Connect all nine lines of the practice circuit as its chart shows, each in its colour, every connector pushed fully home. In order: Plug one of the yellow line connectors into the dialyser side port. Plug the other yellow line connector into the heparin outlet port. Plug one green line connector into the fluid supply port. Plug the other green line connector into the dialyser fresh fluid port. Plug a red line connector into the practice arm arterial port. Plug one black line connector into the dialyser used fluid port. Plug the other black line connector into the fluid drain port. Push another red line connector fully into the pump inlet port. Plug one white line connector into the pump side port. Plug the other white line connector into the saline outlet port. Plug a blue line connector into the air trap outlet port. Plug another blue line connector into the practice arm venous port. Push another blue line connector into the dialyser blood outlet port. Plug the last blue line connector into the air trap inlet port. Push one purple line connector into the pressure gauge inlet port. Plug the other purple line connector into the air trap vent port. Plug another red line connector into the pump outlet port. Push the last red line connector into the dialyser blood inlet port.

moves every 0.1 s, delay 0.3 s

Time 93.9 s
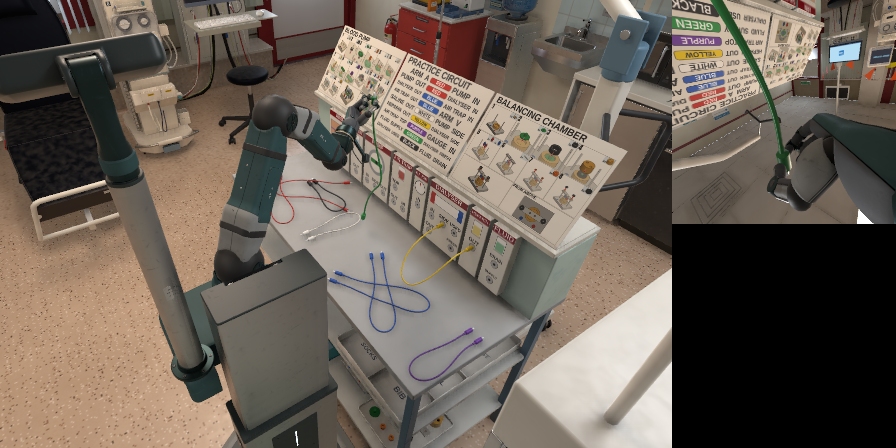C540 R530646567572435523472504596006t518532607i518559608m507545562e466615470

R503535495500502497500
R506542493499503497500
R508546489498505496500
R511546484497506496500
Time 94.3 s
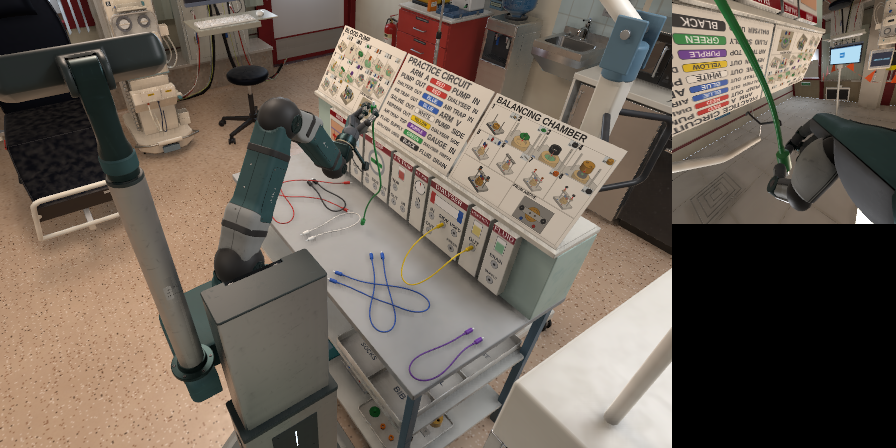C540 R530657566571433522474504596006t518532607i518559608m507545562e470620476

R514545479497507497500
R516544475497506499500
R518543471497506502500
R519540470498505504500
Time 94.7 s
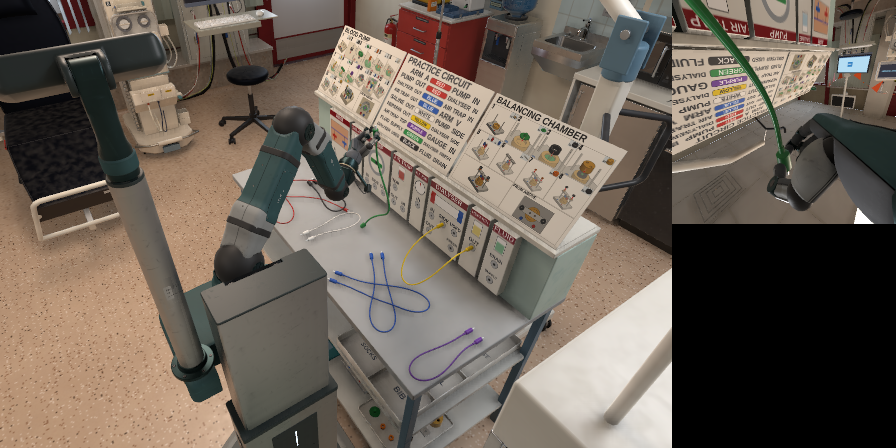C540 R533674561569430520481509598006t518532607i518559608m507545562e478630484

R520537470501503507500
R519534471503501511500t498505497
R518532473504499514500
R518529475505499515500
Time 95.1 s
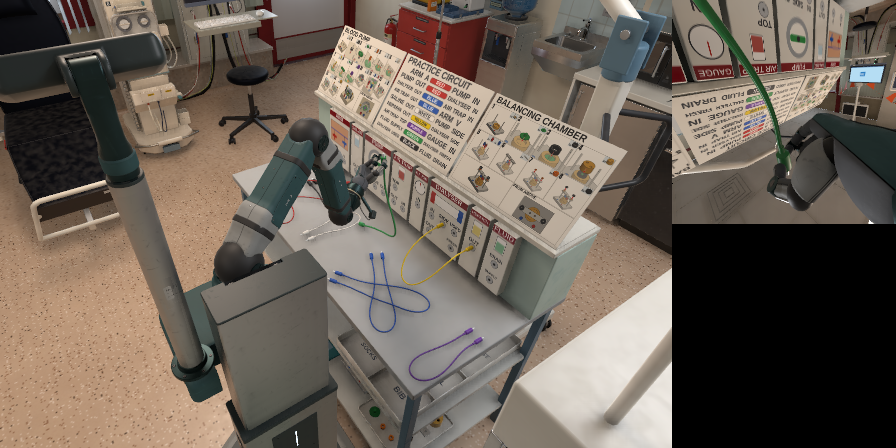C540 R541692549573434517488512599006t518532607i518559608m507545562e486639486

R518526476506499516500
R517524478506499517500
R515522478505499518500
R515521479504500518500
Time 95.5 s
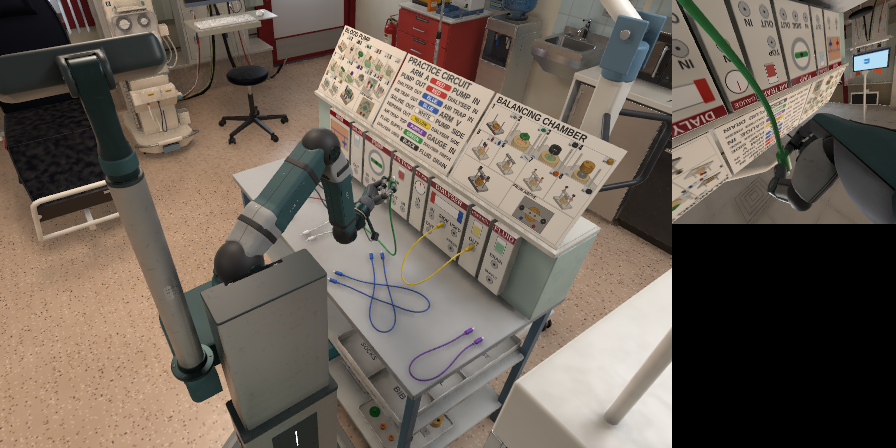C540 R550708537586451513485501599006t517532607i518559608m507545562e492643484

R516521482502501517500
R517522485499502517500
R518521487497503518500
R517520487495503518500t500508495i503487492
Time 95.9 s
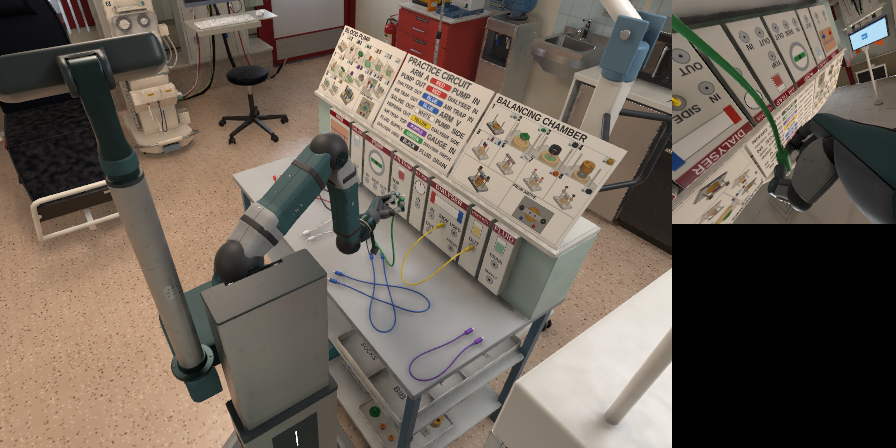C540 R555717529595471512485492599006t517532607i518559608m507545562e496643481

R517520489493503517500t500510494i503486491
R517519492492503516500t500512494i503484490
R516519494491503516500t501513493i501483489
R515518494490503515500t502515492i503481487
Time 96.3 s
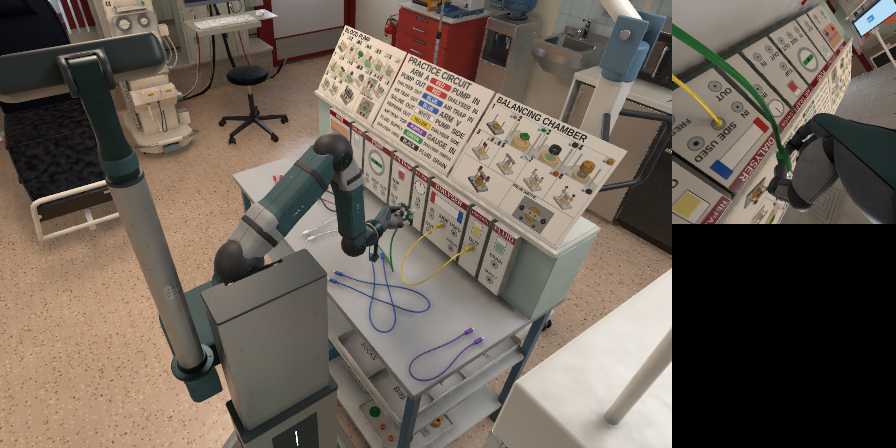C540 R563727523600496509491494599005t517532606i520559608m507545562e498639476

R514517495489503515500
R514515496488502515500
R514514496488502515500
R514514496488502514500
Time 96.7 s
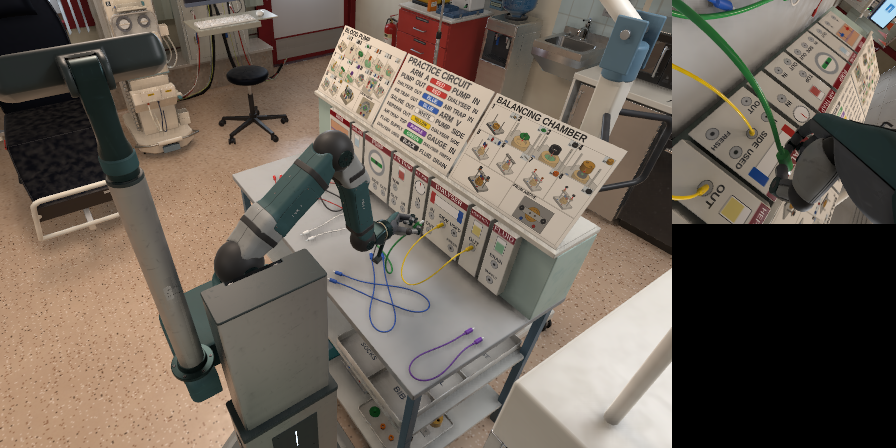C540 R570736521598519503495507600005t516533606i518559608m507545562e498636472

R515514497488501514500
R514513497488501514500
R511511497490501511500
R507508498493500508500
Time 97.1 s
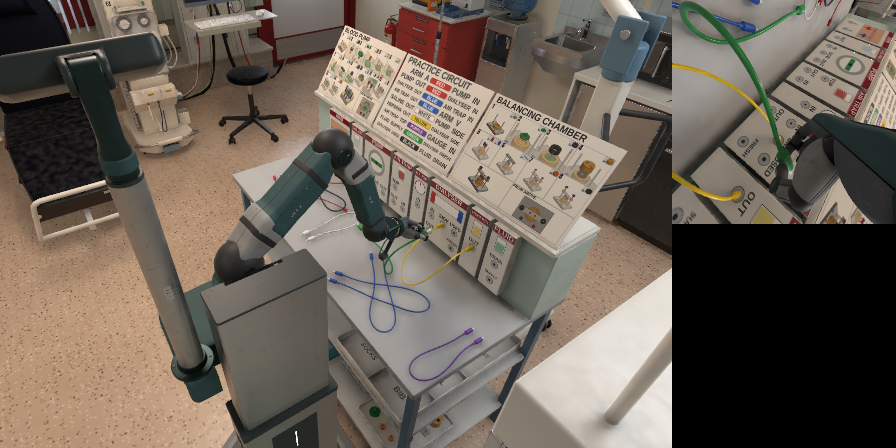C540 R576743519592538495495524597004t516533606i518559608m507545562e498634469

R504506499495500507500t502513493i504483488
R503504499496500505500t502509495i503486491m500500499
R502502499498500503500t501504498i502490494
hold
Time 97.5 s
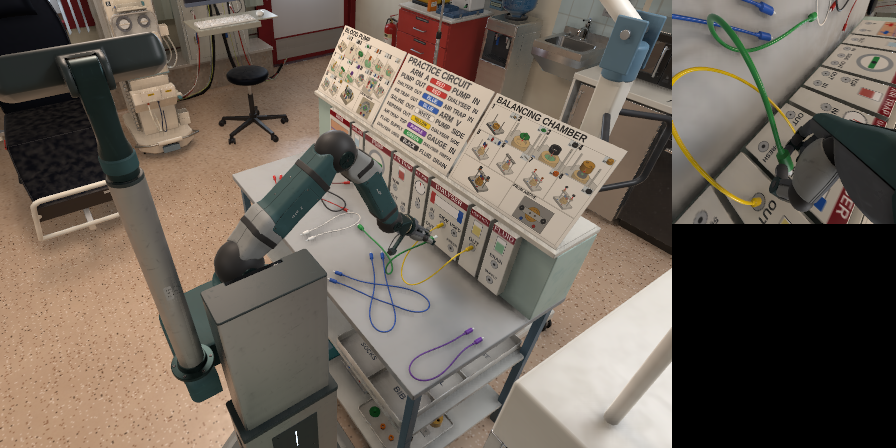C540 R580748517585551488491536593004t516533606i518559608m507545562e500635469

hold
Ri502490494m500500501
hold
hold
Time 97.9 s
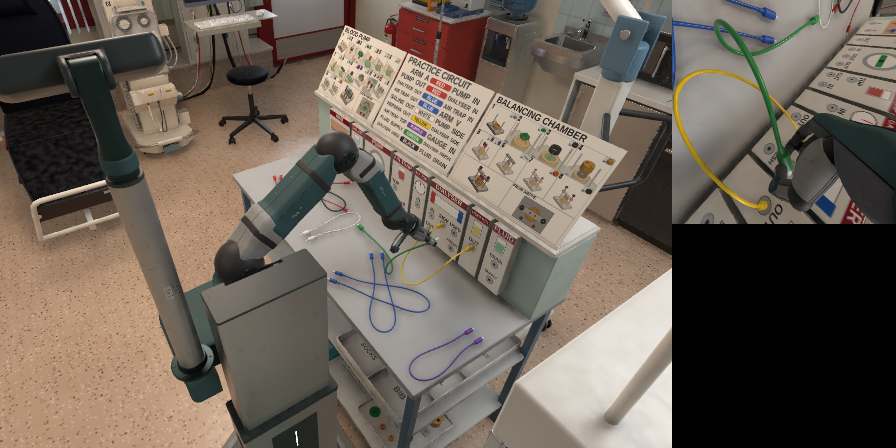C540 R580749517584553487491538592005t517532607i518559608m507545562e500635469

hold
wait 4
R506509504495497501500
R512518509490493501500
R515523512487491502500t501505497
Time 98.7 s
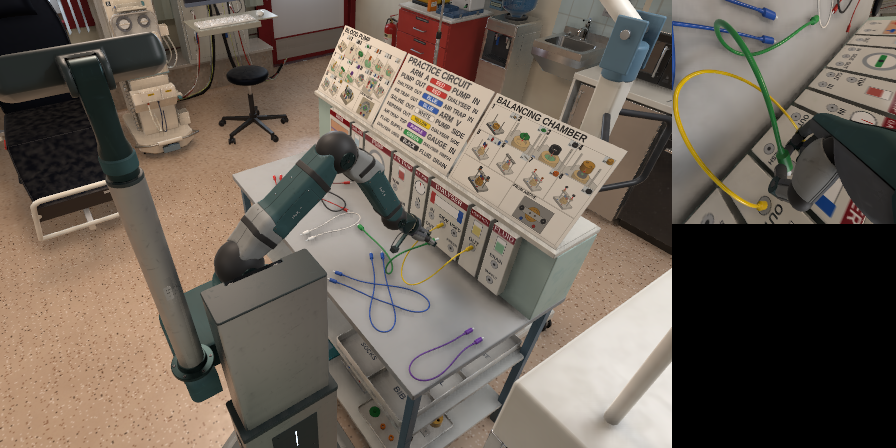C540 R580749517584553487491538592005t517532607i518559608m507546562e500635469

R515524512487490502500t501507496i503488493
R515524512487489502500t502513493i503484492
R515524513487489503500t502515492i503483491
R514523513488490503500t502517491i501481489
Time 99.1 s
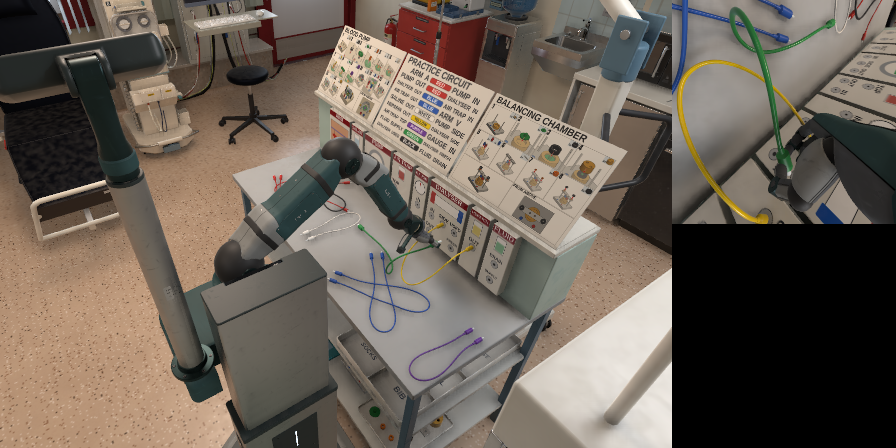C540 R586756520584553488481550584005t517532607i518559608m507546563e505645472

R513522512490491502500t503519489i504479487
R510517509492492502500
R506512506494494501500t503520488i505479486
R503507503497497501500t502519489i504480487
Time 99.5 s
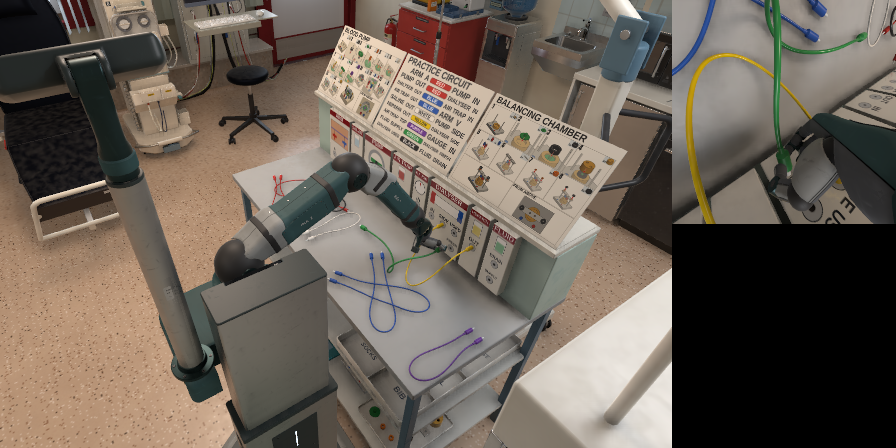C540 R592767526583555491466563570005t517532607i518558609m507546562e509658476

Rt501515492i503484490m500500499
Rt501510495i503488494
Ri502488494
hold
